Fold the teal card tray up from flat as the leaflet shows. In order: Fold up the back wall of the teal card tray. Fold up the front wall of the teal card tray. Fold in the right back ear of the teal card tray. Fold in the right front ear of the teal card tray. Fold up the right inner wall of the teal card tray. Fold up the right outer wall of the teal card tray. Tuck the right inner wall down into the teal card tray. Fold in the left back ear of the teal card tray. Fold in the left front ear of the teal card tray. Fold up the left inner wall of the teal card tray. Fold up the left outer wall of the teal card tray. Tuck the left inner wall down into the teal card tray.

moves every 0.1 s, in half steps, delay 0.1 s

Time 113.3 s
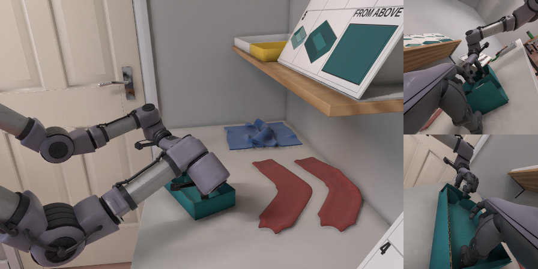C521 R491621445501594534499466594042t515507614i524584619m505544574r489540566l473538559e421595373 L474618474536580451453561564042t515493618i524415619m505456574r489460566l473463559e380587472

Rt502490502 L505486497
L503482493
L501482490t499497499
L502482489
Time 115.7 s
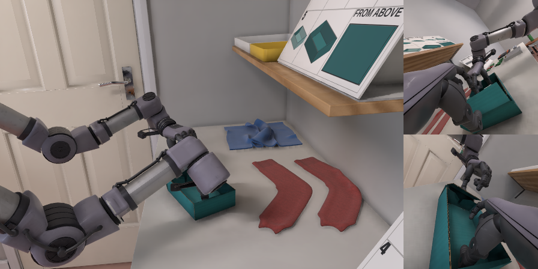C521 R491621445501594534499466594042t515507614i524584619m505544574r489540566l473538559e421595373 L478606468535579451454561565041t515492618i524415619m505456574r489460566l473463559e383586468

hold
hold
L486514511
L475520528
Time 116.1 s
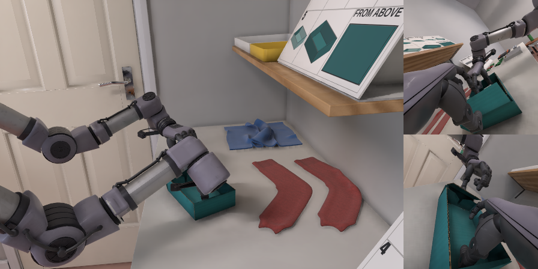C521 R491621445501594534499466594041t516507614i524584619m505544574r489540566l473538559e421595373 L478606469535579451454561565042t515493618i524415619m505456574r489460566l473463559e383586469

L470532538t498502501
L474538538t500499500
L483542525t502497499
L490542511t502497499
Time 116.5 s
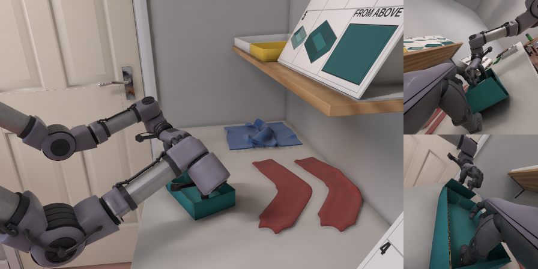C521 R491621445501594534499466594041t516507614i524584619m505544574r489540566l473538559e421595373 L474613476536579450455561565043t514494619i524415619m505456574r489460566l473463559e380586474

L496532493
Rt501490502 L501520483
L505506475
L509498473
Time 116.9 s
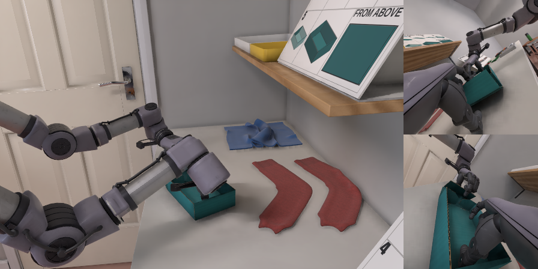C521 R491621445501594534499466594041t515508614i524584619m505544574r489540566l473538559e421595373 L475617474536579450455562565041t515492618i524415619m505456574r489460566l473463559e381586472

L510490475
L508484476
L506478477496502498500
L508478476490504495500
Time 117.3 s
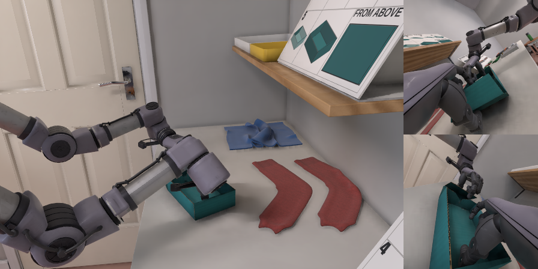C521 R491621445501594534499466594041t515508614i524584619m505544574r489540566l473538559e421595373 L477614469536578449455562564041t515492618i524415619m505456574r489460566l473463559e383586469

L508484476487502491500
L505492475487500491500i500502498
Li500505493
L497504492i499508491
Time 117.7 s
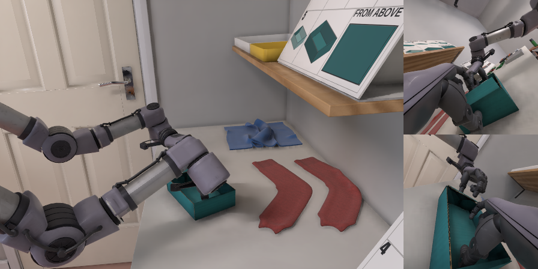C521 R491621445501594534499466594041t515508614i524584619m505544574r489540566l473538559e421595373 L480611464539572443459569560040t515493618i524418617m505456574r489460566l473463559e384586468

L496510498i499510493
L495514496i499510497
L493514497i499510499
L493510500i499505500
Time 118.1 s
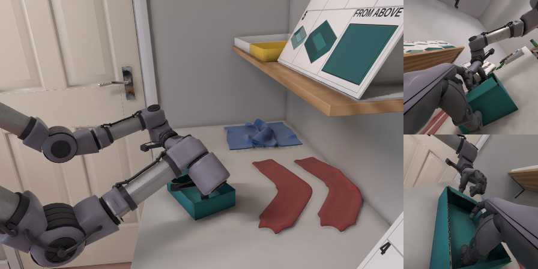C521 R491621445501594534499466594041t515508614i524584619m505544574r489540566l473538559e421595373 L480612464539572443459569560035t515493618i523429610m505456574r489460566l473463559e384586468

L491508504t500498499i500500499
Rt502490502 L491506504t501492499i500502499m500500499r500500499
L491506504m500500497r500500498l500499499
L492504503t501493498i500503499r500500497l500499498
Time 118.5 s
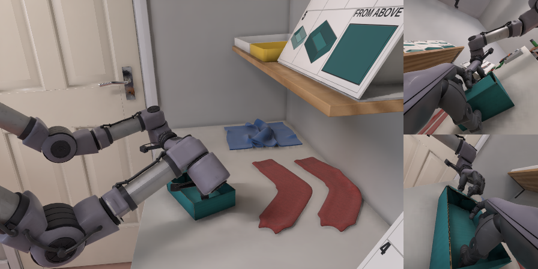C521 R491621445501594534499466594041t515508614i524584619m505544574r489540566l473538559e421595373 L479614465539572443459569560029t515489617i523433609m505456573r489460565l473463559e383586469

Li500503499
L494502499t500496497m500500499
Lm500500499l500500499
Lt500497498i500501500
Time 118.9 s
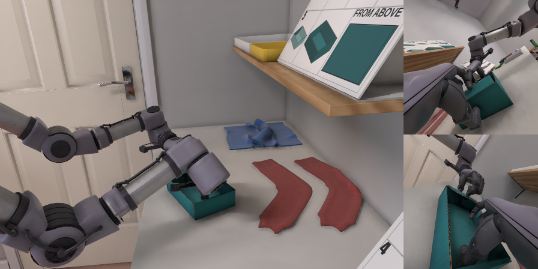C521 R491621445501594534499466594041t515508614i524584619m505544574r489540566l473538559e421595373 L478614466539572443459569560024t515485614i522436608m505456571r489460563l473462557e383586469

Lt500497498i500501500
hold
Li500501500
Li500501500
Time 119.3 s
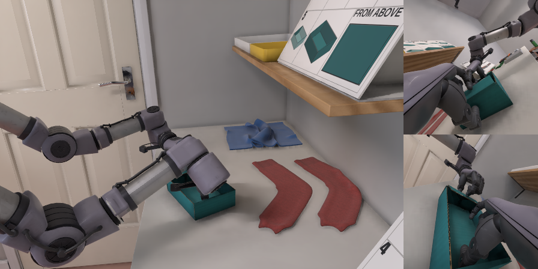C521 R491621445501594534499466594041t515508614i524584619m505544574r489540566l473538559e421595373 L478614466539572443459569560023t515484613i522437608m505456571r489460563l473462557e383586469

L493502497
hold
L493504497t501498499i500501500
L493504497
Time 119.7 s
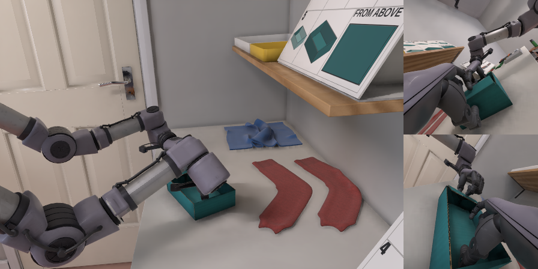C521 R491621445501594534499466594041t515508614i524584619m505544574r489540566l473538559e421595373 L478614465539572443459569560022t515484613i522437608m505456571r489460563l473462557e383586469

hold
hold
Lt500499499
L496502498505502504500
L498504494518504513500t500494496i499506500
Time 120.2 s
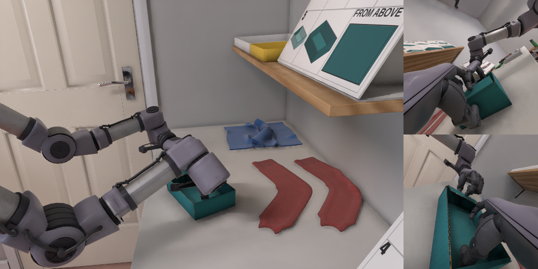C521 R491621445501594534499466594041t515508614i524584619m505544574r489540566l473538559e421595373 L478614465539572443459569560020t515483612i522438608m505456571r489460563l473462557e383586469

L502504492528504518500r500499499
L500504493533502522500m500500499
L498506494533500522500t500496498i499504499
L498508494533500522500i500504500l500500499
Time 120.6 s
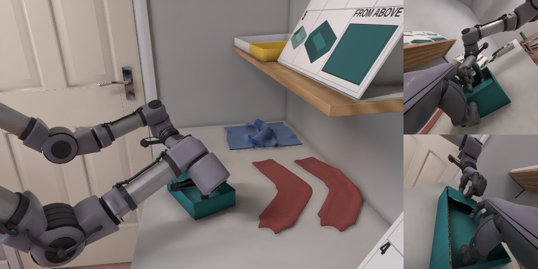C521 R491621445501594534499466594041t515508614i524584619m505544574r489540566l473538559e421595373 L478615465528586458453551572012t515477608i522443608m505456570r489459562l473462557e387585463

L498510494533500522500t501497499m500500498r500500499
L497512495531500523500t501497500i500503500r500500498l500499498
L498514497533500522500t500498500m500500497r500500497
L497518495534500523500l500499498
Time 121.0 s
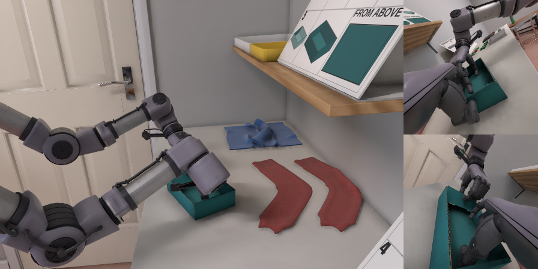C521 R491621445501594534499466594041t515508614i524584619m505544574r489540566l473538559e421595373 L478617465514597479447526581007t516474608i521447608m505456568r488459561l473461555e393582456

Rt502490502 L494520502529500519500m500500499r500499500l500500499
L485516514519500514500t500501500i500499500m500500501r500500502l500501501
Rt502489502 L482512521510500508500
L484510515505500504500t500502500i500500499
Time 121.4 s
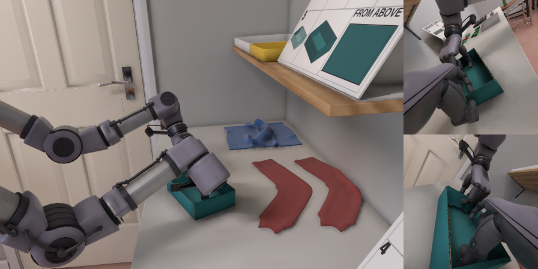C521 R491621445501594534499466594040t516508614i524584619m505544574r489540566l473538559e421595373 L478619467503600496445505583009t516474607i522444609m505456567r488459561l473462555e396580453

Lt500499501i500500501m500501507r500501505l500501505
Lt500496501i500500501m500501507
Li500501500
Rt501489502 Lt500494500i500501499
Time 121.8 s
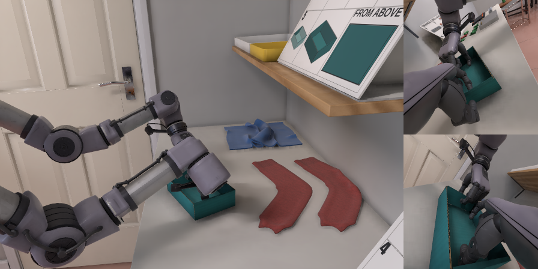C521 R491621445501594535499465594040t516508614i524584619m505544574r489540566l473538559e421595373 L477619468503600497445504584009t516473609i522441611m505457570r489460565l473463559e396580453

Lt500498499i500504498
Lt500494497i499509495m500500502r500500499l500499498
Lt501489495i499515491m500500499r500500497l500500497
Lt502484493i499519488m500500497
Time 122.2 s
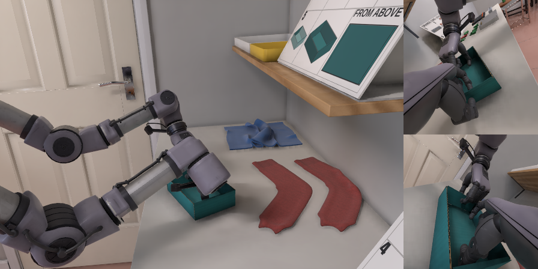C521 R491621445501594534499466594040t516508614i524584619m505544574r489540566l473538559e421595373 L477619468503600497445504584003t516467607i522442610m505457570r489460565l473462559e396580452

Rt500489502 L487514506t502488495m500500497r500500497l500500498
Lt501491497i499514492m500500497r500500497l500500498
Li499514491m500500497l500500498
Lt502490496i499517489r500500497l500500498
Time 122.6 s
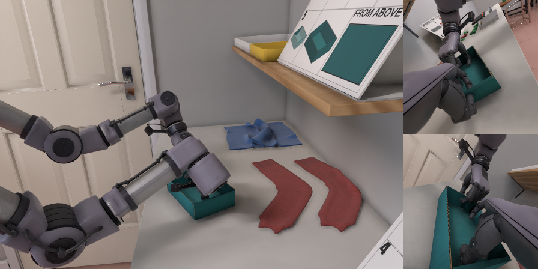C521 R491621445501594534499466594040t516508614i524584619m505544574r489540566l473538559e421595373 L477619468502600497445504583000t516463605i522444610m505456566r489460561l473462556e396580453

Lt502489496i499517488m500499498r500499497l500500498
Lt502488496i499518488l500499498
Lr500499498l500499498
Rt500489502 Lr500499498l500499498
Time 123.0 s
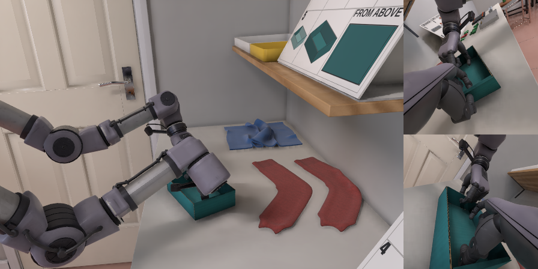C521 R491621445501594534499466594040t516508614i524584619m505544574r489540566l473538559e421595373 L477619468502600497445504583000t516462605i522445610m505455563r488459558l473462553e396580453

Li499518487
hold
L489514502r500499499l500499499
L492520503
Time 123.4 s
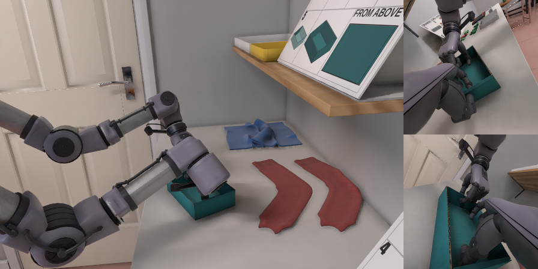C521 R491621445501594534499466594040t516508614i524584619m505544574r489540566l473538559e421595373 L477619468502600497445504583000t516461605i522445610m505455563r488458556l473461552e396580453

L492524503
Rt500489502 L492528503
L492532503
L492534503
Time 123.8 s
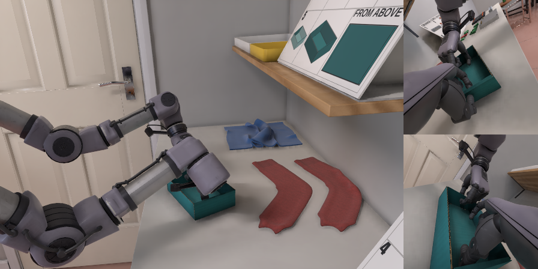C521 R491621445501594534499466594040t515508614i524584619m505544574r489540566l473538559e421595373 L477620468503600497445504583000t516463606i521447608m505454561r488457556l472460551e396580453

L491534504t502486493i499516490l500499500
hold
hold
Rt501489502
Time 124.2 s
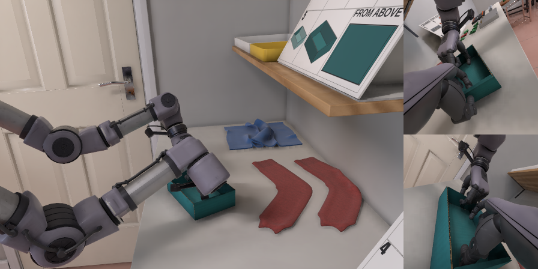C521 R491621445501594534499466594040t515508614i524584619m505544574r489540566l473538559e421595373 L478620468503600498445504583000t516464606i521448607m505454560r488457556l472460551e396580452

L489534505t502489496i499512494
L489538505t501492497i499509496
L487542506t501494498i500507497
L487544506t501495499i500506498m500500503
L487544509t501496499i500504499
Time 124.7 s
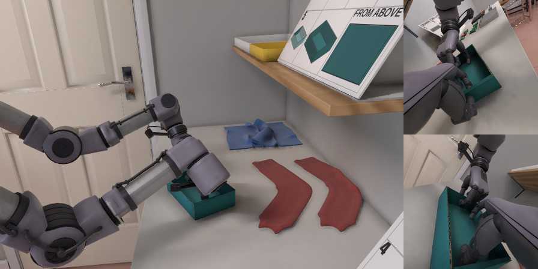C521 R491621445501594534499466594040t516509614i524584619m505544574r489540566l473538559e421595373 L478621468504600498445504584000t516466607i521449607m505455559r488457556l472460551e396580452

hold
Lt501496500i500502500
Lt500497500
Lm500501505r500500501
Ll500501501
Li500501500m500501506
Lr500501501
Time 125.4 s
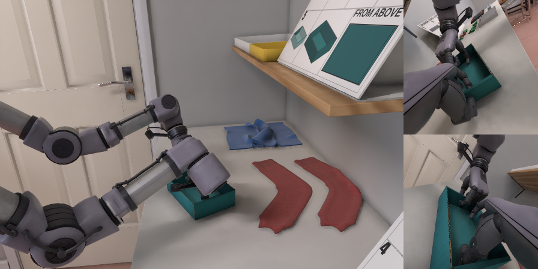C521 R491621445501594535499466594040t516509614i524584619m505544574r489540566l473538559e421595373 L478622468505600499446503584000t516467607i521449608m505455559r488458557l472460552e396580452

Lt500497500r500501501l500500501
L484536508t500499500m500500503
L485532507t500499500i500501500m500500501r500499499l500500499
L484528505t500501500i500499500r500499499l500500499
L485522507
L485516507t500501500i500498500
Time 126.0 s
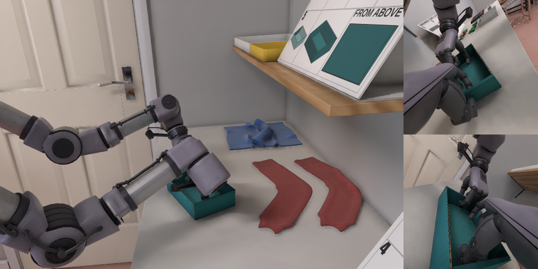C521 R491621445501594534499466594040t516509614i524584619m505544574r489540566l473538559e421595373 L478622467503600499446503584001t515468608i521449608m505455558r488457556l472460552e396580452

L485512507t500501500i500498500
L487502506t500505501i500494500m500501502r500500501l500500501
L487486506t500508502i501488501m500502508r500502505l500501504
Rt500489502 L491464504t500506501m500504511r500503506
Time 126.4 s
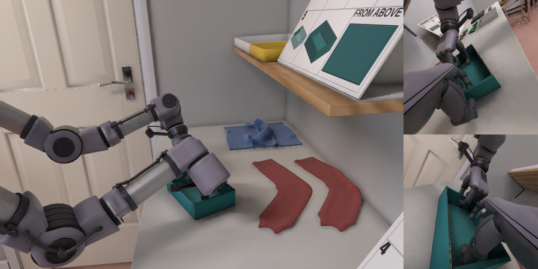C521 R491621445501594534499466594041t515508614i524584619m505544574r489540566l473538559e421595373 L477620468502600498445503584008t515472609i522442609m505456561r488458558l472461553e396580453

Rt500489502 L496440500t500502500m500503510r500502507l500501505
R489524498 L492426495495498496500t500499499i500497500m500500507r500501505l500501504
R489518498 L480424491487494491500t500502499i500495500m500498504
R489512498 L465438494478492488500t500506499i501492500m500498503l500501502
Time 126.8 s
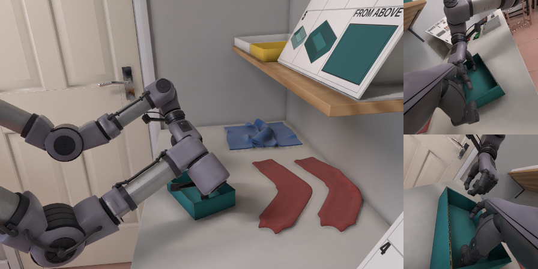C521 R491621445501594535499465594041t514507615i524584619m505544574r489540566l473538559e421595373 L476605468505600494444508582013t515475608i523434609m505457572r489460565l473462558e396580453

R491508497t502490501 L452458510474492486500t500509501i501490501r500500501
R493502497 L445474521475494483500t500511505i501489503
R493498497 L442478525475494483500t500512509i501489507
R494484499t501493500 L454482520479494485500t500510510i501491509
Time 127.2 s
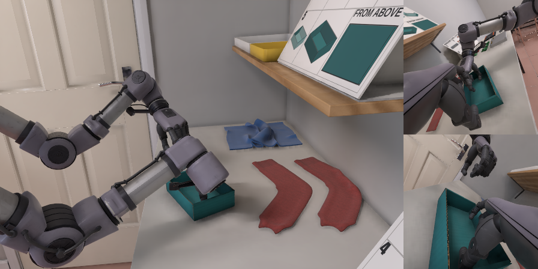C521 R490620445500594535499465594047t516501616i524584619m505544574r489540566l473538559e421595373 L466597470518596478442528576033t515487613i524421613m505456574r489460566l473463559e384589460

R497464502t500494500 L474492512t500505505
R499440503t499504501 Li500498503
R502420499t499509502
R503422482500494500500t499510502
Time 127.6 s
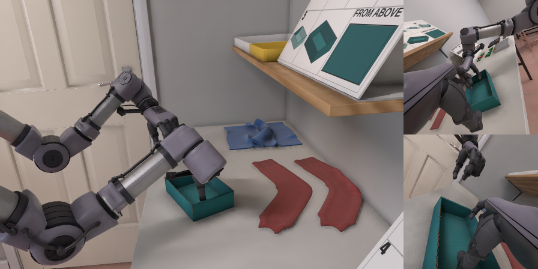C521 R489608445500593536499464593047t515502617i524584619m505544574r489540566l473538559e421594375 L463596471521594474442534574041t515492618i524415619m505456574r489460566l473463559e380591464

R504444450501482502500
R507466422501472502500t500503500
R508468409503468501500t500501500
R508468409503466501500
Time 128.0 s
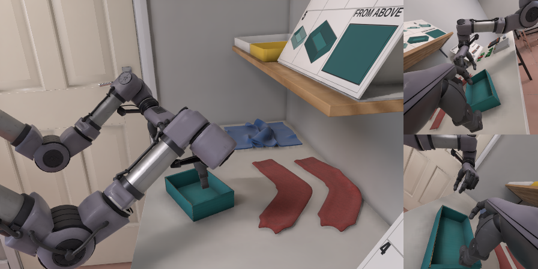C521 R490598431494593536484464592041t515508618i524584619m505544574r489540566l473538559e431593364 L463596471521594474442534574040t515492618i524415619m505456574r489460566l473463559e380591464

R509470414501466502500
R510476430501472502500
R507486462 L500500500
hold
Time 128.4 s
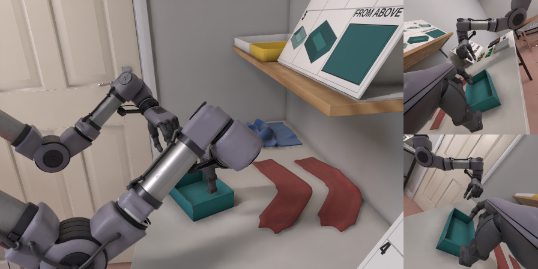C521 R492593418488593535468463587041t515508618i524584619m505544574r489540566l473538559e440589352 L463596471521594473442534574040t515492618i524415619m505456574r489460566l473463559e380591464

R498502501
hold
hold
hold
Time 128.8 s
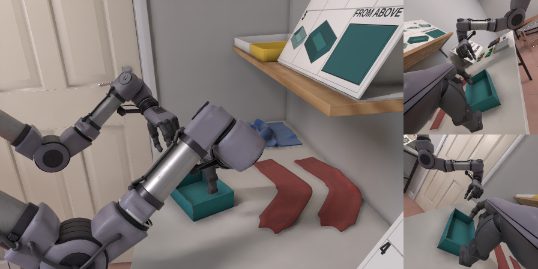C521 R491593418487593535468463587041t515508618i524584619m505544574r489540566l473538559e440589352 L463596471521594474442534574040t515492618i524415619m505456574r489460566l473463559e380591464

L503500501
L506500501
R502500499
hold
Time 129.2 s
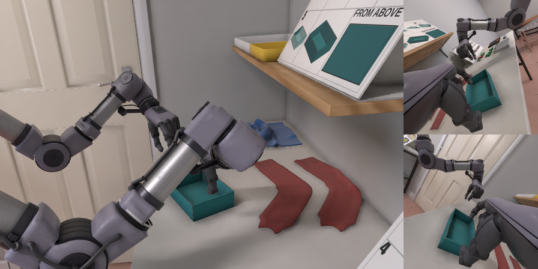C521 R491593418487593535468463587041t515508618i524584619m505544574r489540566l473538559e440589352 L464596471521594474442534574040t515492618i524415619m505456574r489460566l473463559e380591464

hold
hold
hold
hold
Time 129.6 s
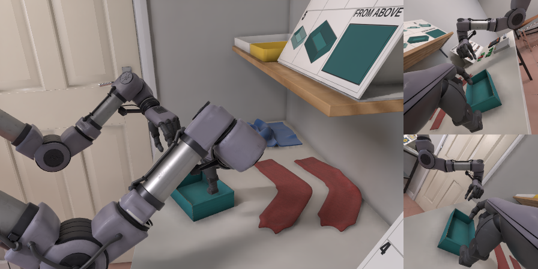C521 R491593418487593535468463587041t515508618i524584619m505544574r489540566l473538559e440589352 L464596471521594474442534574040t515492618i524415619m505456574r489460566l473463559e380591464

hold
hold
hold
hold
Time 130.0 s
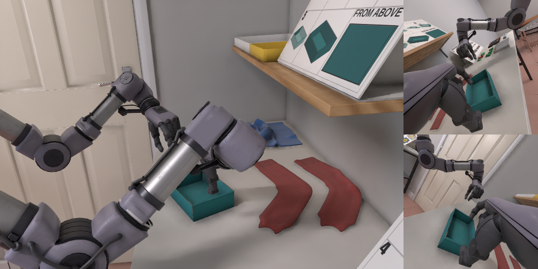C521 R491593418487593535468463587041t515508618i524584619m505544574r489540566l473538559e440589352 L464596471521594474442534574040t515492618i524415619m505456574r489460566l473463559e380591464

done
